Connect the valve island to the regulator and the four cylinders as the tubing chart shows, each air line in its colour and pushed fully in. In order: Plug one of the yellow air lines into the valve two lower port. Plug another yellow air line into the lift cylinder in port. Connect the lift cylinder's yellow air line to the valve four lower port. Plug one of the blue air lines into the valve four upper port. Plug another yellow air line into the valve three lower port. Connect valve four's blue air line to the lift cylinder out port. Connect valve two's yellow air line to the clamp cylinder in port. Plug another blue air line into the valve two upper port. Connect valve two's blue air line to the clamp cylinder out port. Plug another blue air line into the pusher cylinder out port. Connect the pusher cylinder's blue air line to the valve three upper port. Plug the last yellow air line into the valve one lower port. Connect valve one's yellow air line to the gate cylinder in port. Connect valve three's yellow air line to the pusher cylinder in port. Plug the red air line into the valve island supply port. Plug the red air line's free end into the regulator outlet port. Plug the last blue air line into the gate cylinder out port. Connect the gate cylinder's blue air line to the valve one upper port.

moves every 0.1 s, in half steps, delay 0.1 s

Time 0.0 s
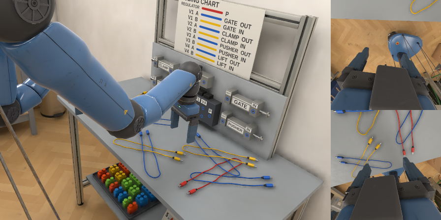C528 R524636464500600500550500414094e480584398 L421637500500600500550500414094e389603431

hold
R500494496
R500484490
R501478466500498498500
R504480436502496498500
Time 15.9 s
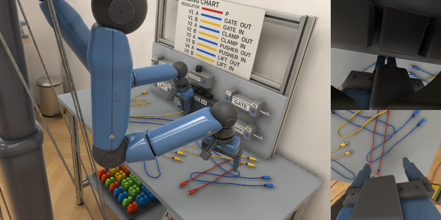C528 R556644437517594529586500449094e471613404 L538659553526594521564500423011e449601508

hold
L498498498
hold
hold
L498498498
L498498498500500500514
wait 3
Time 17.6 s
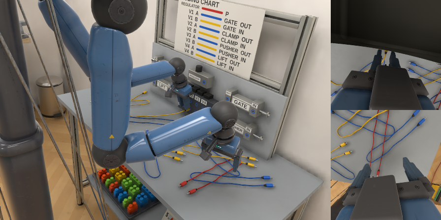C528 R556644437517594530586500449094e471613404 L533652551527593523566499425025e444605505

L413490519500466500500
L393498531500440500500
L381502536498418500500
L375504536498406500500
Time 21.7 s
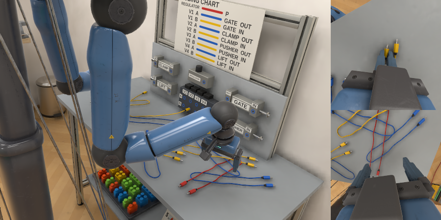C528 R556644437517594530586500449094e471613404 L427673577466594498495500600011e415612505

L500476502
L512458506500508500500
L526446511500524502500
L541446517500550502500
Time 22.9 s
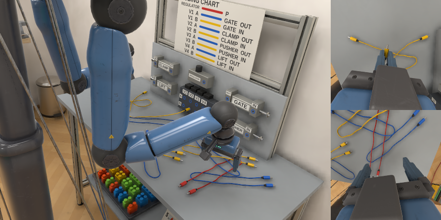C528 R556644437517594530586500449094e471613404 L458650591493594533598501518011e420611506

L575494526500592498500
L571498526500592500500
L567502526500588500500
L565506526500576500500
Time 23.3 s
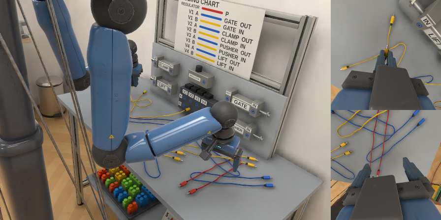C528 R556644437517594530586500449094e471613404 L475650597516594529587501450011e424609513

L561506528500562500500
L551504528500542498500
L539502525500524498500
L525500517500510500500
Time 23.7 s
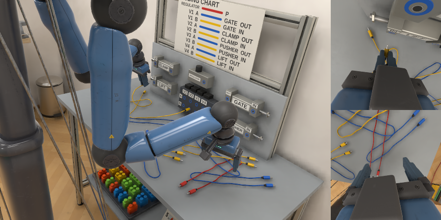C528 R556644437517594529586500449094e471613404 L486651604526594522565500424011e429604523

L512500508
L506498504
L504498502
hold
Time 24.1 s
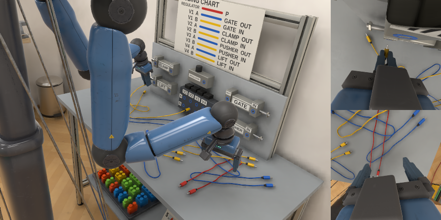C528 R556644437517594530586500449094e471613404 L488651605526594522564500423011e431603525

hold
L500500500
hold
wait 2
L504498502500502500500
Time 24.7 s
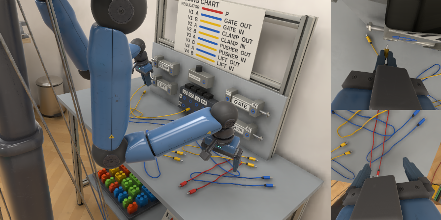C528 R556644437517594530586500449094e471613404 L488651605526594522564500423011e431603525

L508496504
L510496506
L508498508
L508500506
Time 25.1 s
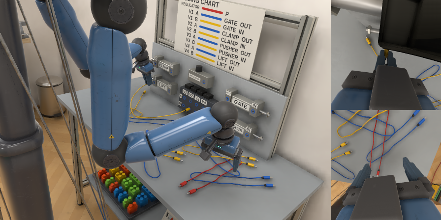C528 R556644437517594530586500449094e471613404 L490651607526594521563500423011e432602527

L508500506
L508500506
L510498506
L512498508
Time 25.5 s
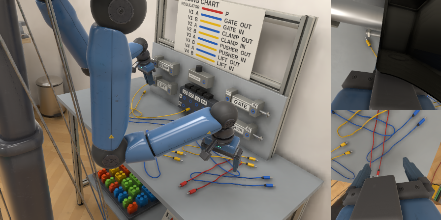C528 R556644437517594530586500449094e471613404 L491651607525594521564500423011e434600528

L514500510
L512500510
L514500512
L518500515
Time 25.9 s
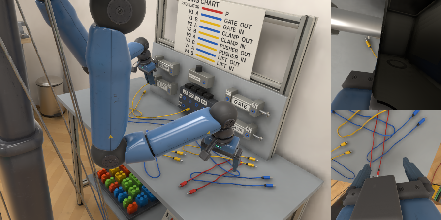C528 R555644437517594530586500449094e471613404 L492651608525595520563500423011e435599530

L519500517
L514498510
L508498506
L504498504
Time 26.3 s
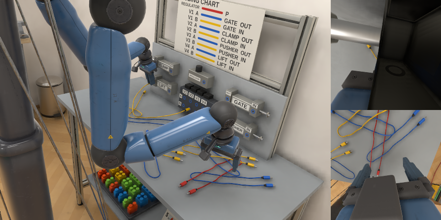C528 R555644437517594530586500449094e471613404 L493651609524595520564500423011e435599530

L502498500
L498498498
L496498496
L496498496500502498500
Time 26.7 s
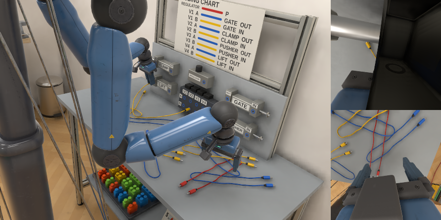C528 R556644437517594529586500449094e471613404 L493651609526594522563500423011e434600529

hold
hold
L498498498500500500500
hold
hold
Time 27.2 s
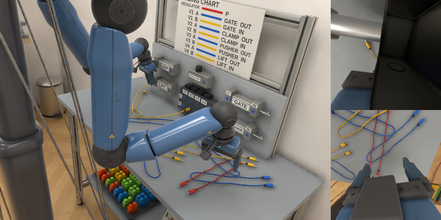C528 R556644437517594529586500449094e471613404 L493651609526594521563500422011e434600529

hold
L496498498500500500514
hold
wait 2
L498496498
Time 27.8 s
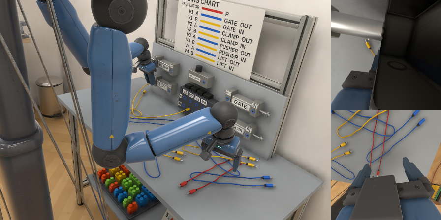C528 R556644437517594530586500449094e471613404 L492651608527594522563500422025e434600529

L496488496
L488476492500498502500
L475454483500492502500
L461440475500480500504
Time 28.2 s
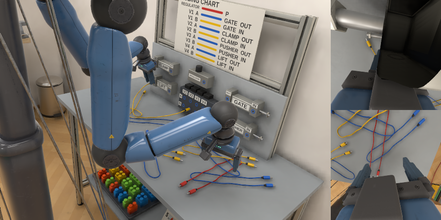C528 R556644437517594529586500449094e471613404 L490647607525594522564501423025e432602526

L447446474500458500500
L437462476500438500500
L427484478498422500500
L417502479498410500500
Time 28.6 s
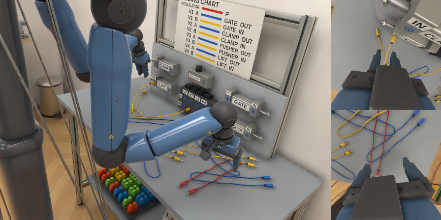C528 R556644437517594530586500449094e471613404 L478636601516594530588500452029e427606519

L413514481500406500500
L413522481500404500500
L413528479500404502500
L413532475500406502500
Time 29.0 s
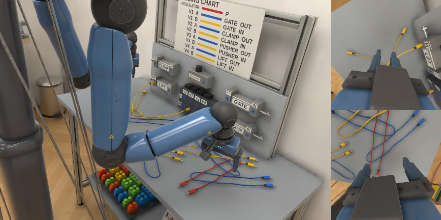C528 R556644437517594530586500449094e471613404 L459640597493594533598499522029e423609512

L417534475500406500500
L421534473500406500500
L425534474500408502500
L429534474500414502500
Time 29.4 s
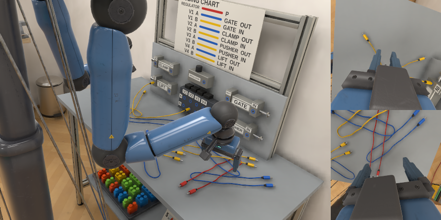C528 R556644437517594530586500449094e471613404 L443647592475594522565500576029e420610511

L433534474500426500500
L439536474500442500500
L451534478500462502500
L467528483500480502500
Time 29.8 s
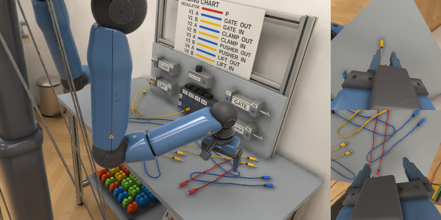C528 R556644437517594530586500449094e471613404 L426656586466594503510500599029e416611510

L484522491500492500500
L494516496
hold
hold
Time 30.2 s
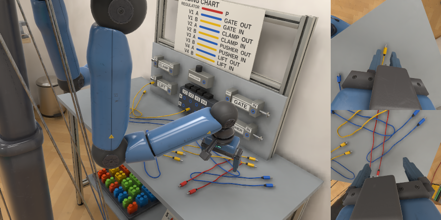C528 R556644437517594530586500449094e471613404 L423660584466594501504500600029e416611508

hold
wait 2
L502500500
hold
hold
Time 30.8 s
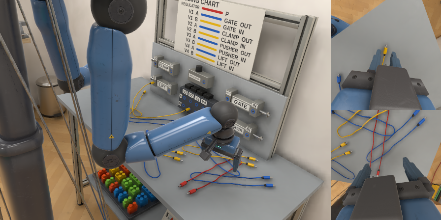C528 R556644437517594530586500449094e471613404 L423660584466594501504500600029e416611508

L500508500
L500522500
L500536500502498500500
L502542498
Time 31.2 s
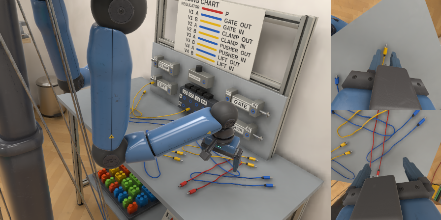C528 R556644437517594530586500449094e471613404 L423665584466594502504500600029e416611508

L500540498
L500532500
L500520500
L500512500
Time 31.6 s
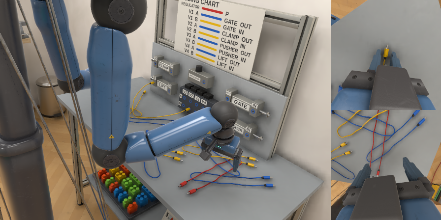C528 R556644437517594530586500449094e471613404 L423672584466594502503500600029e416611508

hold
hold
L500502500500500500471
hold
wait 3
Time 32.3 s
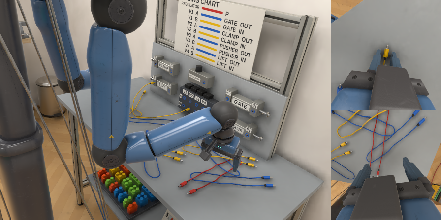C528 R556644437517594530586500449094e471613404 L423673584466594501503500600026e416611508

hold
hold
hold
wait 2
L498488502
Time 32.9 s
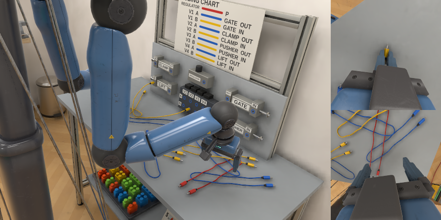C528 R556644437517594530586500449094e471613404 L423673584466594502503500600011e416611508

L500472502500502500500
L504448498500504500500
L510428494500508500500
L530428487500516500500
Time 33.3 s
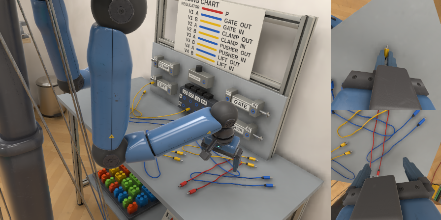C528 R556644437517594529586500449094e471613404 L424664584466594503506499600011e415611507

L553438478498526502500
L579454469498544502500
L599468461500560500500
L610480456500568500500
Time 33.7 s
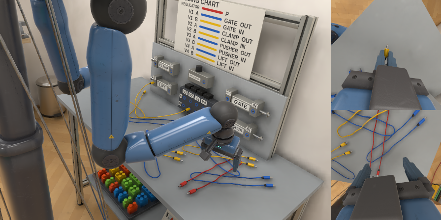C528 R556644437517594529586500449094e471613404 L438652578467594512533499594011e417612502

L614488456498572500500
L614494454498574498500
L616498454498574498500
L618502454500574498500
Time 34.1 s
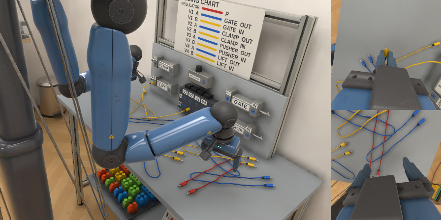C528 R556644437517594529586500449094e471613404 L460649569476594525573500569011e419612499

L620504452500574498500
L618506452498574500500
L618506452498576500500
L620506450500576498500
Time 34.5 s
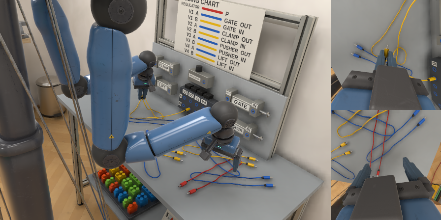C528 R556644437517594529586500449094e471613404 L489650557495594534599501512011e425611498

L620508448500574498500
L620510448498574498500
L618512448498574500500
L614512450500568500500
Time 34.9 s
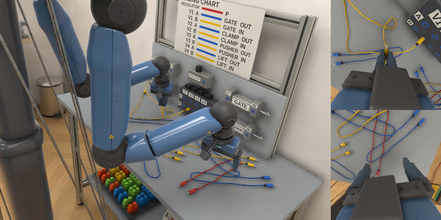C528 R556644437517594529586500449094e471613404 L515652546514594531590501456011e435609499

L610514452500558498500
L597514457498542498500
L581514465498526498500
L563518474500514498500
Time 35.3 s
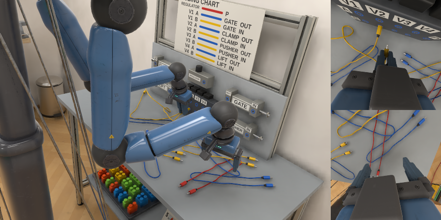C528 R556644437517594529586500449094e471613404 L537655536525594523567501426011e448604500

L547520484500508498500
L528516495
L516508503
L506504502
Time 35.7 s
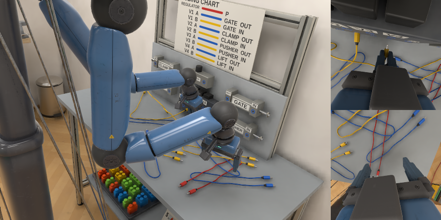C528 R556644437517594529586500449094e471613404 L546659533527594522563500422011e453601500

hold
hold
L500498500
hold
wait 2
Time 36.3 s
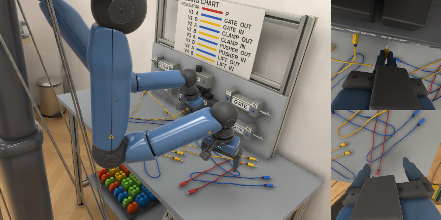C528 R556644437517594530586500449094e471613404 L547659534527594522563500422011e454600501

hold
L502500502
L504498504
L508498506498498502500
L508500506
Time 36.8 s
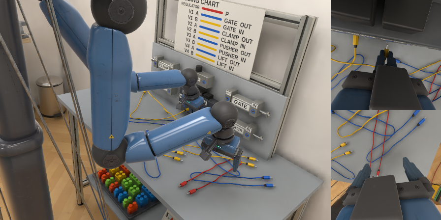C528 R556644437517594530586500449094e471613404 L548659534526594522564500423011e455599501

L508500506500500500500
L508498506
L508498506
L508498506
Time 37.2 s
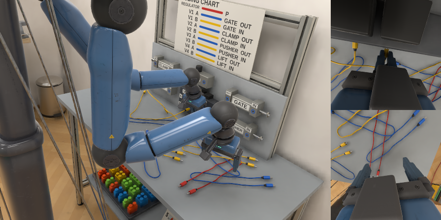C528 R556644437517594530586500449094e471613404 L549659536526594521564500423011e457598502

L510498508
L512500510
L514500510
L514500510
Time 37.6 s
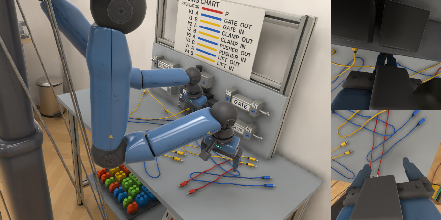C528 R555644437517594530586500449094e471613404 L550659536525594521564500423011e459597503

L516500513
L520500515
L521500517
L514498510
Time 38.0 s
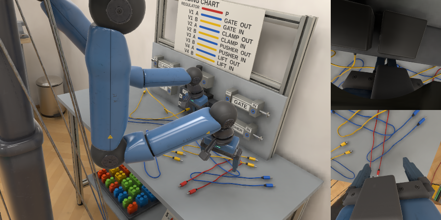C528 R555644437517594530586500449094e471613404 L551659537524595520564500423011e461595504

L512498508
L508498506
L504498502
L500498500
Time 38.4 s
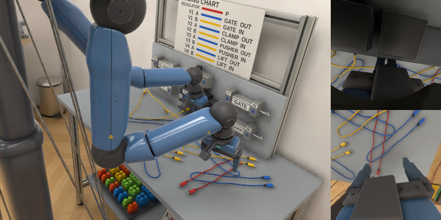C528 R556644437517594530586500449094e471613404 L551659537525595521564500423011e460596504

L498498498
L498498498
hold
hold
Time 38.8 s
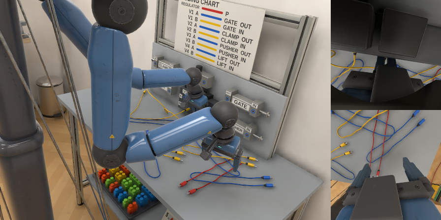C528 R556644437517594529586500449094e471613404 L551659537526594521564500423011e459597503

L498498498500500500514
hold
hold
hold
L496496498
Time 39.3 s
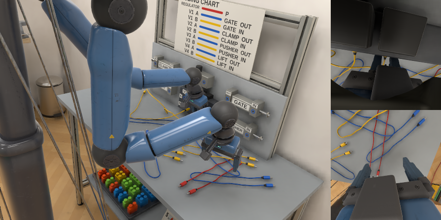C528 R556644437517594530586500449094e471613404 L551659537526594521564500423025e459597503

L494488496
L488478492
L478470487500498500500
L465468483500490500500
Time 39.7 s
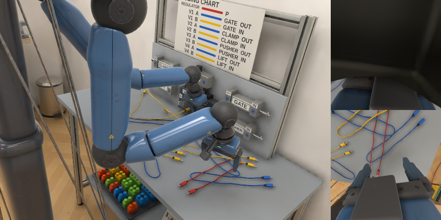C528 R556644437517594529586500449094e471613404 L549655536526594521564500423025e456599502

L439480476500472502500
L415494471500454502500
L393504466500434500500
L381510464500420500500
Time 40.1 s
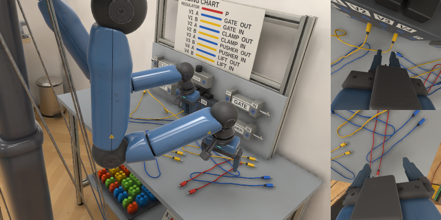C528 R556644437517594530586500449094e471613404 L534652530519594527582500443025e442606496

L377512464500416500500
L383514464500420502500
L395516467500430502500
L411516473502444502500
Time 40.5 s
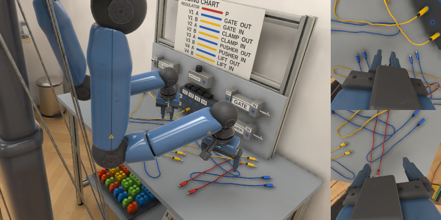C528 R556644437517594530586500449094e471613404 L508654522501594534600500500025e427611491

L431518478500464502500
L452520484500482502500
L472518491500492502500
L488514496
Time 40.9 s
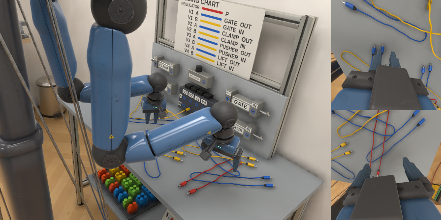C528 R556644437517594530586500449094e471613404 L494658518492594533597500523025e419613490

L498508498
hold
hold
hold
